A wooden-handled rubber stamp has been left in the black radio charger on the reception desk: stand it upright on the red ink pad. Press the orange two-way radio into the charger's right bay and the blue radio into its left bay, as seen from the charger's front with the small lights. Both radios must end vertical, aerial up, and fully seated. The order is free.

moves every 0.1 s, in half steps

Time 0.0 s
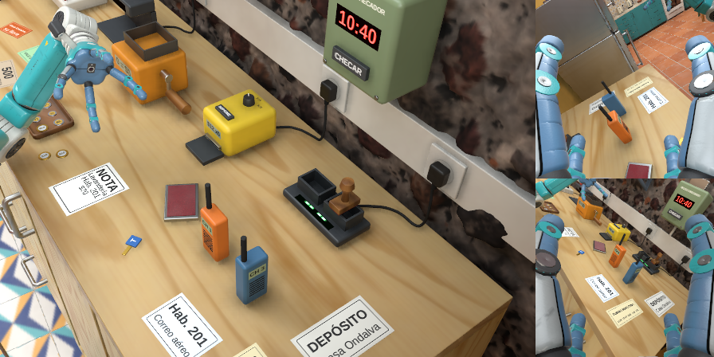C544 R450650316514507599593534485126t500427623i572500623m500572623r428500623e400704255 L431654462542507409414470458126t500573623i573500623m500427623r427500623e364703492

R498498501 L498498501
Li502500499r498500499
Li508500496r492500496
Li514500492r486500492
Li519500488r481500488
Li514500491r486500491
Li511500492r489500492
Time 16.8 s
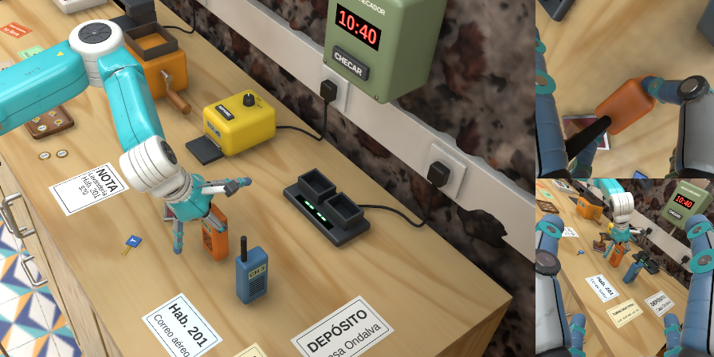C544 R450650316514507599593534485126t500427623i572500623m500572623r428500623e400704255 L480700431539588528558500419045t500528622i588500616m500470622r413500616e429646481

Li497500502r502500501
hold
Li496500502m500545469
L497494499i497500502r503500502
Li497500502r504500502
Li497500502
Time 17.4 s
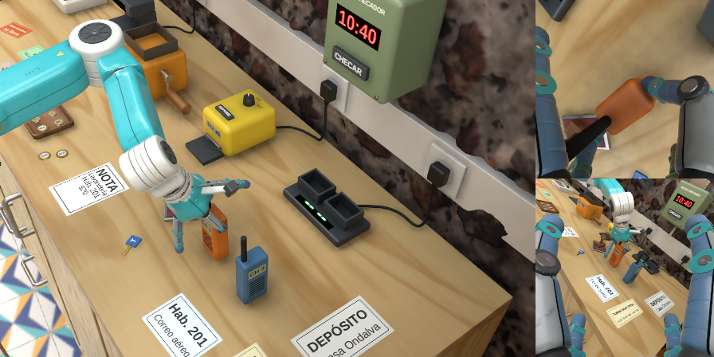C544 R450650316514507599593534485126t500427623i572500623m500572623r428500623e400704255 L480699431539588528558500419045t500528622i583500619m500470622r417500619e429646481

L498484501i498500501
L498466501i499500500r503500502
L510446502
L527432508i499500500r503500501
L553438517i497500501r501500500
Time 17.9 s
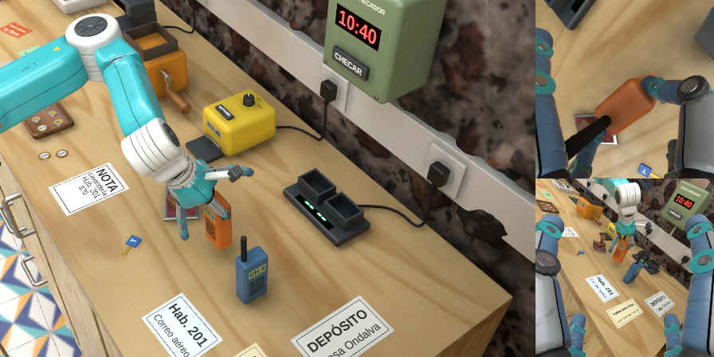C544 R450650316514507599593534485126t500427623i572500623m500572623r428500623e400704255 L483690432539587528558500419045t500528622i580500620m500470622r422500621e429642481

L579460523
L596478527i496500502r502500501
L601482529
L599482530
L599482530501502497500
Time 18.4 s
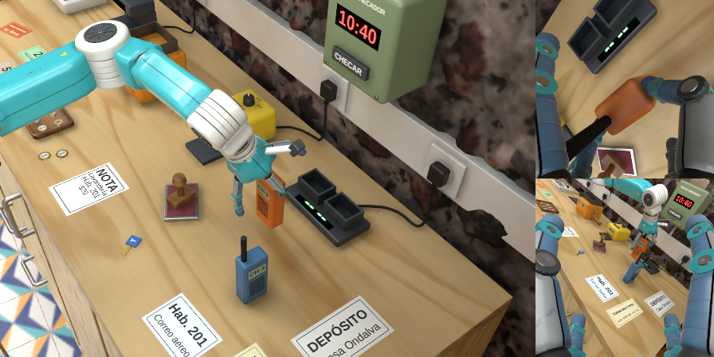C544 R450650316514507599593534485126t500427623i572500623m500572623r428500623e400704255 L506684438539588528559500419045t500528622i576500622m500470622r424500622e435642473

L599482530
L601482529
L592486526
L578494526
L566500527
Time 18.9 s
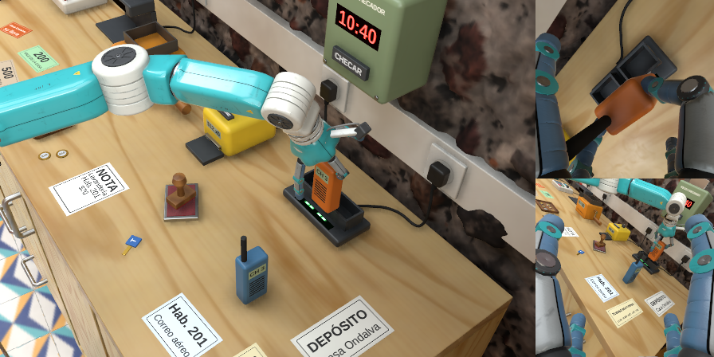C544 R450650316514507599593534485126t500427623i572500623m500572623r428500623e400704255 L535681446539588527558499419045t500528622i575500622m500470622r424500622e446643455

L549506523
L530510515
L515504509
hold
L497494499502500499500
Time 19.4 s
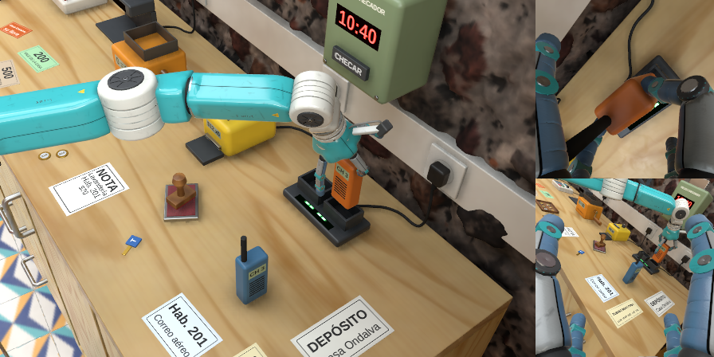C544 R450650316514507599593534485126t500427623i572500623m500572623r428500623e400704255 L543684450540588527558499418045t500528622i575500622m500470622r424500622e450644443

hold
L498496501
L500498500
L499500498
L499502498
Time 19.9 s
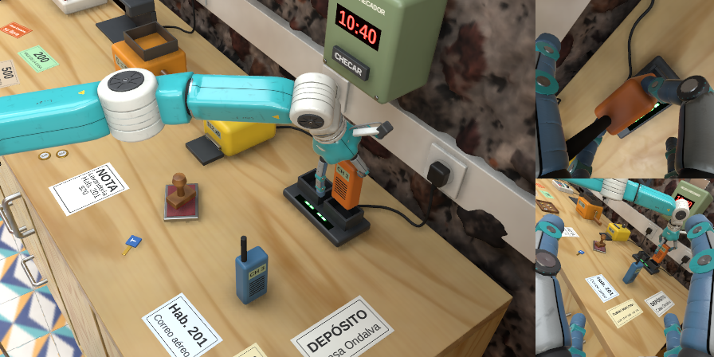C544 R450650316514507599593534485126t500427623i572500623m500572623r428500623e400704255 L543684450540587528558500418045t500528622i575500622m500470622r424500622e450644442

L500504500498498501500
L500506500
R497498499 L499506498
L496506502
L496506502
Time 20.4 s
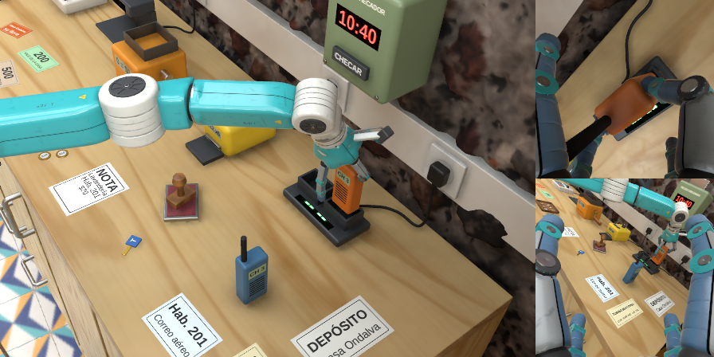C544 R450650316514507599593534485126t500427623i572500623m500572623r428500623e400704255 L543687450539588528559499419045t500528622i575500622m500470622r424500622e450646440

L498506501
L499506498
L497508499
L496508502
L496506502
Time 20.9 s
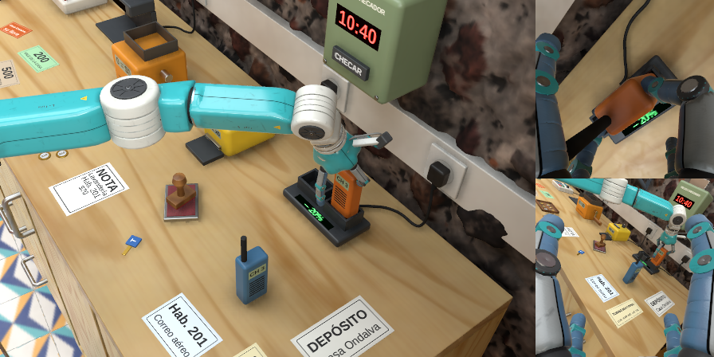C544 R450650316514507599593534485126t500427623i572500623m500572623r428500623e400704255 L543690450539588528559499419045t500528622i575500622m500470622r424500622e450647441

L497506499
L499506498
L499506498
L497506499
L496508502
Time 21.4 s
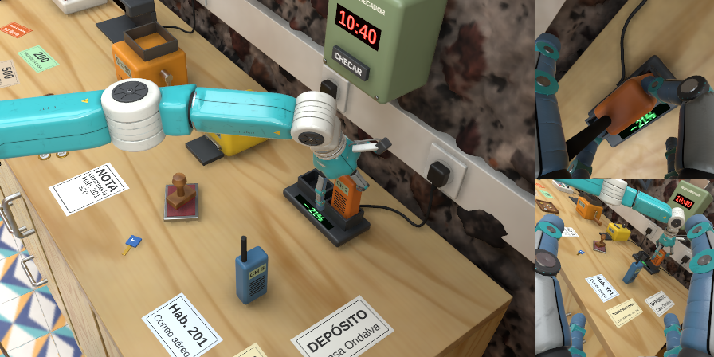C544 R450650316514507599593534485126t500427623i572500623m500572623r428500623e400704255 L544693449539588528559499419045t500528622i575500622m500470622r424500622e450649441

L496508502
L498506501
L498506501
L497506499
L497508499
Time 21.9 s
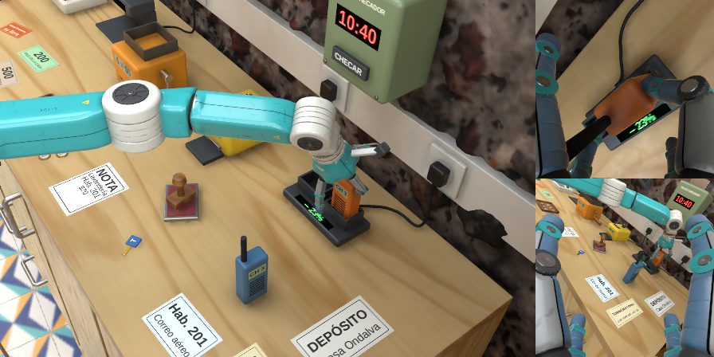C544 R450650316514507599593534485126t500427623i572500623m500572623r428500623e400704255 L543696450540588528559499419045t500528622i575500622m500470622r424500622e450650442

L498512501501500502500
L498496501500500500500
hold
hold
hold
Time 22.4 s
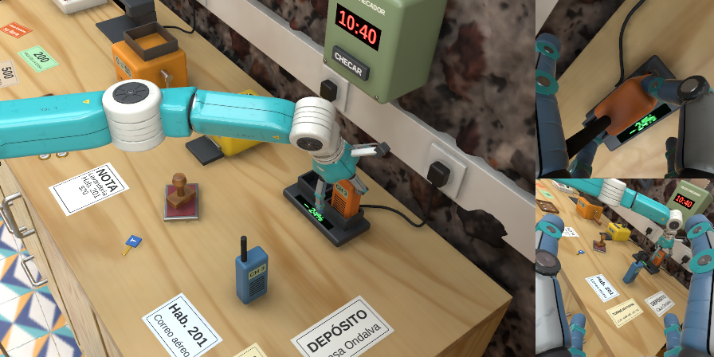C544 R450651316514507599593534485126t500427623i572500623m500572623r428500623e400705255 L543695450540587528559499419045t500528622i575500622m500470622r424500622e450650442

hold
hold
L497496499501500502500t500474487m500539477
Lt500489496m500517494
Lt500501500m500500501
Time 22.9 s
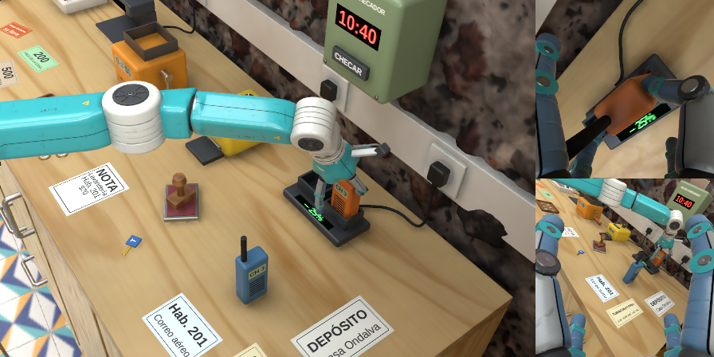C544 R450650316514507599593534485126t500427623i572500623m500572623r428500623e400704255 L543695450539588528559500419047t500529622i575500622m500469622r424500622e450650441

L498496501t500502500m500498500
Lt500503500m500498500
Lt500503500m500497500
Lt500506500i510500495m500494500r491500495
Lt500505501i512500494r486500492
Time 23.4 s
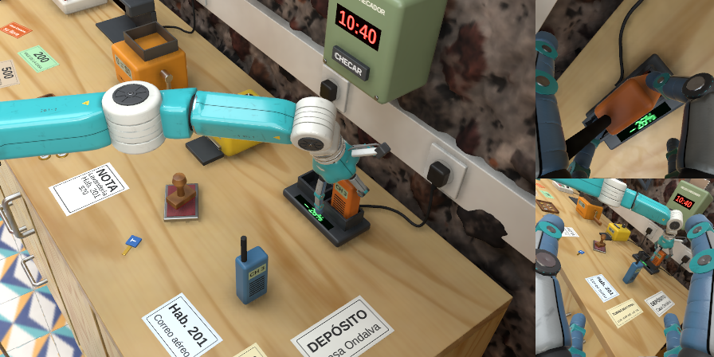C544 R450650316514507599593534485126t500427623i572500623m500572623r428500623e400704255 L543695450539588528559500419058t500535622i580500620m500464623r421500620e450650441

Lt500504501i512500493r486500491
Li509500494r489500492
L498498501t500501500r492500493
Li505500496r494500495
hold
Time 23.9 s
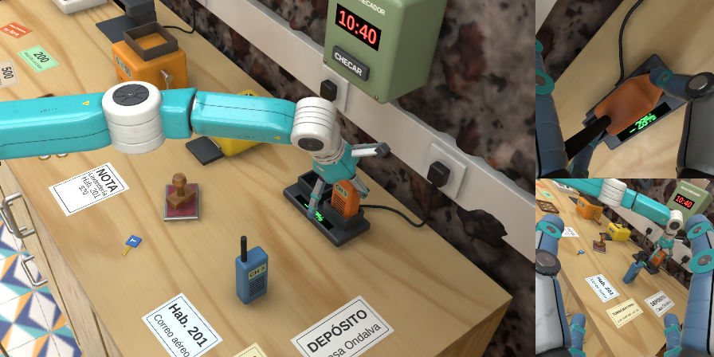C544 R450650316514507599593534485126t500427623i572500623m500572623r428500623e400704255 L543696450539588528559500419063t500538623i591500613m500462623r406500610e450650441

Li503500497r498500499
Li503500497r499500499
hold
L495488498i504500497
L486472493
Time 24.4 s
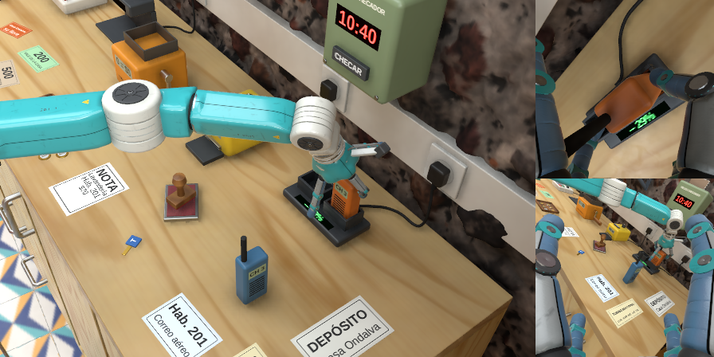C544 R450650316514507599593534485126t500427623i572500623m500572623r428500623e400704255 L543694449539588528559500419063t500538623i591500613m500462623r407500611e450650442

L475452487498502501500i503500497r498500498
L463432479498504501500i503500497r498500498
L453428472498512501500t500505500i503500497m500495500r498500498
L448438470498526501500i506500495r498500498
L448456474496534502500r498500498
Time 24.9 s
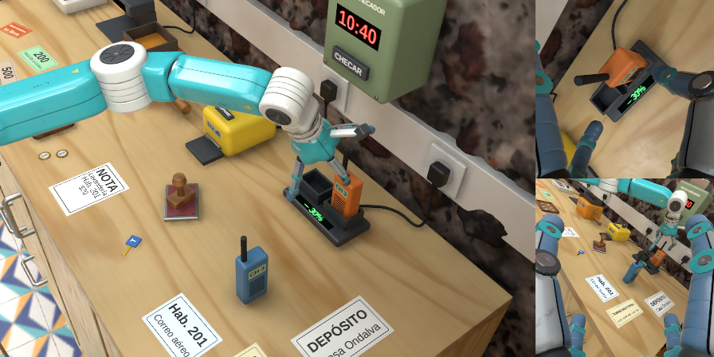C544 R450650316514507599593534485126t500427623i572500623m500572623r428500623e400704255 L532678442542588521546499411071t500542623i594500611m500458623r409500613e444642458

L452472479496536502500i503500497
L456482479496538502500i502500498
L460488482496538502500
L463488483496538500500
L463492485494536501500
